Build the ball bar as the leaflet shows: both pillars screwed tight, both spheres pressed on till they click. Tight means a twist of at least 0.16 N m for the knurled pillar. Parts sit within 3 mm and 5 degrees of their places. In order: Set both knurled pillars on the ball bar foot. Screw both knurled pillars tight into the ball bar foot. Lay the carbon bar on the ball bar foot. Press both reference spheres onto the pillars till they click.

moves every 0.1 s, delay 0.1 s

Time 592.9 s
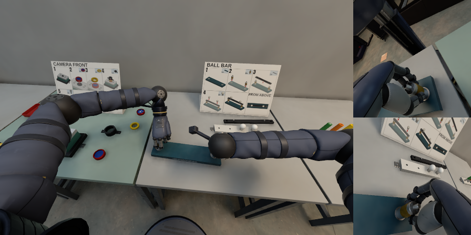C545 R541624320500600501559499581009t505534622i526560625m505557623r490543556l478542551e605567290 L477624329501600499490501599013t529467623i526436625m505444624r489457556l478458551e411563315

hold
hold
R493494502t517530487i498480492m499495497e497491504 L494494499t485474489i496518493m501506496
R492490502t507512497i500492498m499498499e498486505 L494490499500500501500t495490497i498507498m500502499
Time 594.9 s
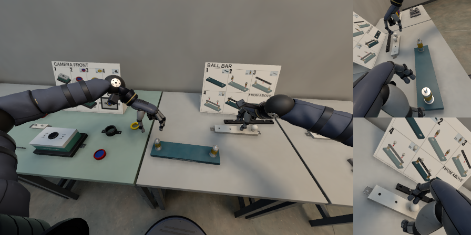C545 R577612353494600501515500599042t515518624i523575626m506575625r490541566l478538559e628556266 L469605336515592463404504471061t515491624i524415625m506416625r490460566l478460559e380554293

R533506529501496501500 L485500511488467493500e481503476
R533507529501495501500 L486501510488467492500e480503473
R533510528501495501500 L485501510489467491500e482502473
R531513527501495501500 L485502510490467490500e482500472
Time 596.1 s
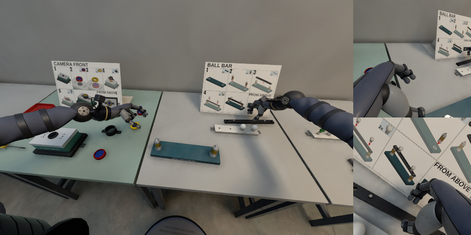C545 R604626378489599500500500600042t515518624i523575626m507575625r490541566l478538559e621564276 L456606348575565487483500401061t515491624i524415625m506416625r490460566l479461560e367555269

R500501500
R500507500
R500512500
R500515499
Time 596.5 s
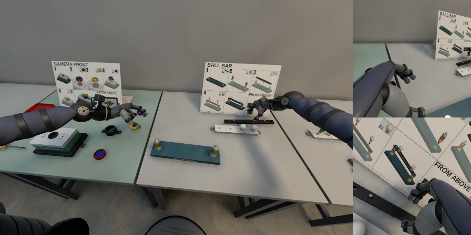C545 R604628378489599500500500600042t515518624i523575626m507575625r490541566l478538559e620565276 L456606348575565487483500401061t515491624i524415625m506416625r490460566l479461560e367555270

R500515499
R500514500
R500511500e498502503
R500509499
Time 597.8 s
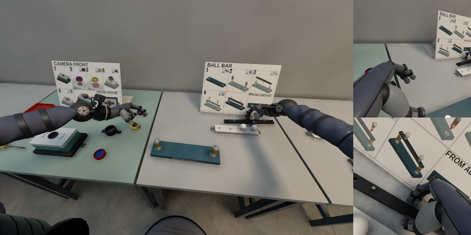C545 R604636378489599500500499600031t515523624i523570626m506570625r490541566l478538559e619567277 L456606348575565487483500401061t515491624i524415625m506416625r490460566l479461560e367555270

Rt500504500i500494500m500495500
Rt500505500i500494500m500495500
Rt500505500i500494500m500495500
Rt500500499i500499500m500497500
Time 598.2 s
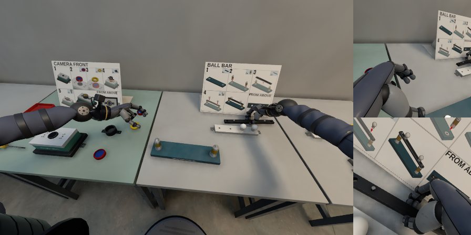C545 R604636378489599501500499600021t515527625i524563626m507563626r490541566l478538559e619567277 L456606348575565487483500401061t515491624i524415625m506416625r490460566l479461560e367555270

Rt501511497i499494498m500496498r500500499l501501500
Rt502522493i498490496m499491496r500500497l501501498
Rt503530489i498486495m499488494
Rr500500497l501500497
Ri498485494m499487494r500500497
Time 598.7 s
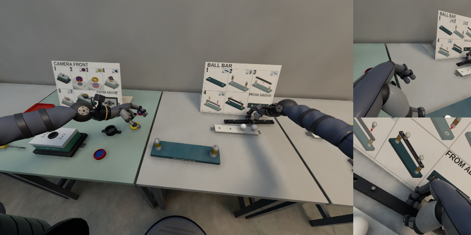C545 R604636378489599500500500600018t515529624i523562625m506562625r490541563l479539557e619567277 L456606348575565487483500401061t515491624i524415625m506416625r490460566l479461560e367555270

Ri498485495l500500498
Rr500500497l500500498
hold
R499495499r500501497l500501498
R498486499
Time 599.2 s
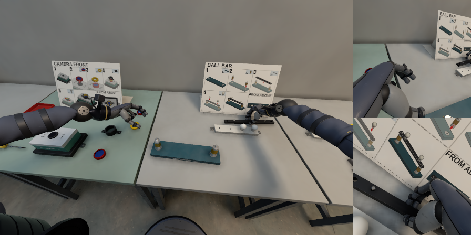C545 R604636378489599500500500600018t515529624i524562626m506562625r490540559l479539554e619567277 L456606348575565487483500401061t515491624i524415625m506416625r490460566l479461560e367555270

R493474497
R484464492r500501498l500501498
R472465488
R461474486500501500500
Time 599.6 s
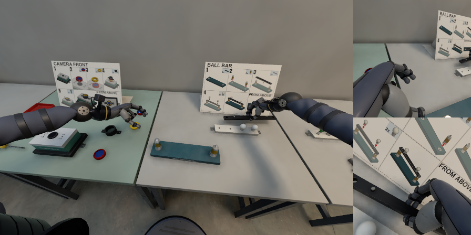C545 R597622374490599501500499600018t515529624i524562626m506562625r490542557l478541551e623561273 L456605348575565487483500401061t515491624i524415625m506416625r490460566l479461560e367555270

R453483485499502500500e501487500
R450488484499502500500e499490502
R449490484500502500500e497493505
R450490484500502501500e494495509
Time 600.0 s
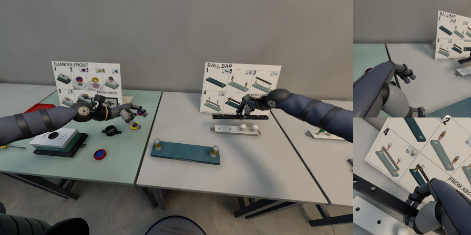C545 R579617368490599501502499600018t515529624i524562626m506562625r490542556l478541551e623558273 L456606348575565487483500401061t515491624i524415625m506416625r490460566l479461560e367555270

R450489484500502501500e491495513
R449489484500502500500
R449490484499502500500
R450489485499502500500
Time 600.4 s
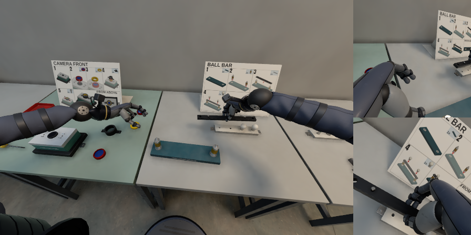C545 R557612361490599502506499600018t515529624i524562626m506562625r490542556l478541551e619555278 L456605348575565487483500401061t515491624i524415625m506416625r490460566l479461560e367555269

R450490484500502500500
R450490484500502500500e478495523
R451490483500502500500e476494523
R453491481500502500500e474495522
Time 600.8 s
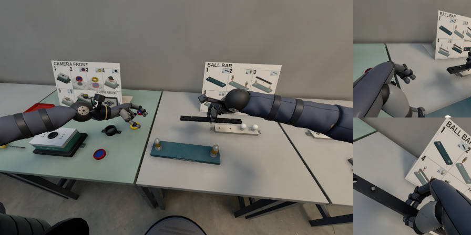C545 R535608353490599502509499600018t515529624i524562626m506562625r490542556l478541551e611554287 L456606348575565487483500401061t515491624i524415625m506416625r490460566l479461560e367556269

R458494477e475497519
R466496474499501500500e481497514
R474499472e483499511
R479501471e488500508
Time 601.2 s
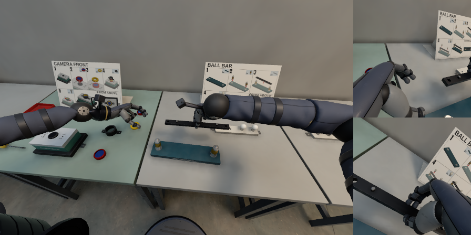C545 R518606343490599502511499599018t515529624i524562626m506562625r490542556l478541551e600553295 L456606348575565487483500401061t515491624i524415625m506416625r490460566l479461560e367555270

R482501471e489502507
R483501471500500500500e488502507
R484502474e487501508
R487502479500501500500e489500506
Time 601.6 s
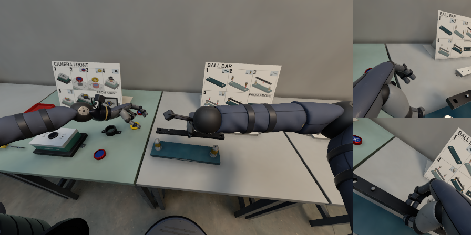C545 R510607329490599502512499599018t515529624i524562626m506562625r490542556l478541551e593554299 L456606348575565487483500401061t515491624i524415625m506416625r490460566l479461560e367555270

R492500486
R497500494
hold
hold
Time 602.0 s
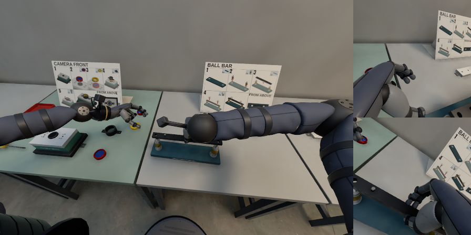C545 R508607325490599503513499599018t515529624i524562626m506562625r490542556l478541551e590554301 L456606348575565487483500401061t515491624i524415625m506416625r490460566l479461560e367555270

R500502500500500501500t503528490i497484494r500501499l500501500
R501504500
R501505500500500501500
R501506500
R501506500
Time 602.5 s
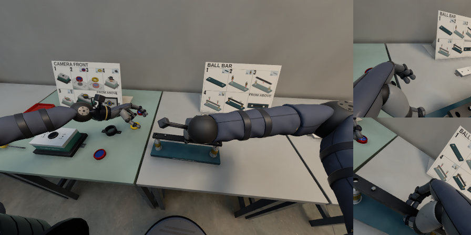C545 R508609325488599502513499599018t515529624i523562626m506562625r490543556l478542551e591555300 L456606348575565487483500401061t515491624i524415625m506416625r490460566l479461560e367555270

R500506500
R500506500
R500506499
R500506499
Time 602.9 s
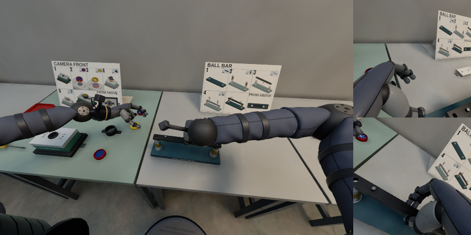C545 R508612325488599502513499599018t515529624i523562626m506562625r490543556l478542551e591557300 L456606348575565487483500401061t515491624i524415625m506416625r490460566l479461560e367555270

R500506500
R500506500
R500505500
R500504500
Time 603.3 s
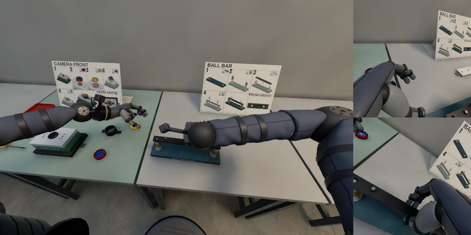C545 R508614325488599502513499599018t514529624i523562626m506562625r490543556l478542551e591559300 L456606348575565487483500401061t515491624i524415625m506416625r490460566l479461560e367555270

hold
R500501500
hold
hold
R500498500500500501500t501515496i499492497m500494497 L505501501
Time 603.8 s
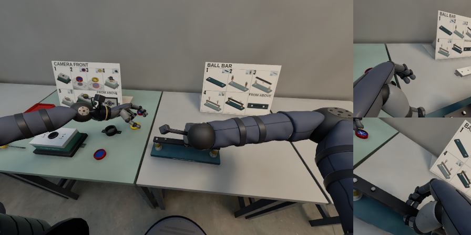C545 R508615325488599503513499599018t514529624i523562626m506562625r490543556l478542551e591559300 L456606348575565487483500401061t515491624i524415625m506416625r490460566l479461560e367555270

R501494500t500499500i500499500m500499500 L512502501500499500500
R502488500501500505500t500499500i500502500m500501500 L522502501500498500500
R503482499502501509500t500498500i500503500m500503500e515493492 L530502502500498500500
R506479500502501510500t500498500i500504500m500504500 L534501501500498500500
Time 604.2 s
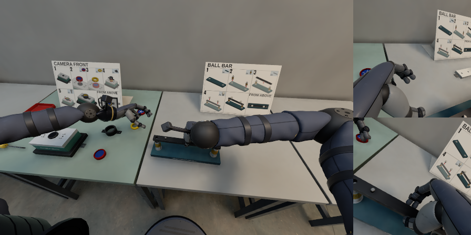C545 R508612325483598503513499599022t514526625i523563626m506564625r490543556l478542551e593559299 L463607348575565488485500401061t515491624i524415625m506416625r490460566l479461560e369555273

R509480501502500511500t500494500i500508500m500508500r500499502l500499501 L533501501500498500500
R511481502502500511500t501486500i500515500m500515500r500497503l501498505 L531502502500498500500
R525489506501501510500t501484500i500518500m500517500r500498506l500499503e515500489 L537503503500497500500e515525521
R542498510501501509500i501513500r500499504l501498505 L544503503500496499500
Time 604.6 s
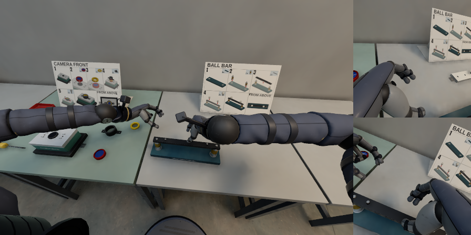C545 R512603326468594506514498599043t514517625i523575626m506576625r490541558l478540554e603557293 L477607350575565490487500401061t515491624i524415625m506416625r490460566l479461560e374554284

R553503513501499509500l501499504 L549503504500495499500
R555504513501500507500m501502500r500500502 L551502504500496499500
R553505513501501506500r500500502 L550502504500496499500
R551506513501500506500r500500502l500500502e528499451 L548503504500496500500e538521528
